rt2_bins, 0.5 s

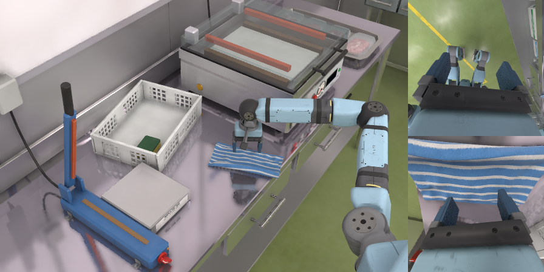R 259 -805 901, -1 1 -100, 98 -18 -1, 80. L 575 -14 1031, 0 0 -100, 0 -100 0, 94. Camera 609 420 2071, -12 -74 -66, -99 15 1

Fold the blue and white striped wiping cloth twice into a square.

0 144 126 141 128 128 128 51 128 128 128 128 128 128 0
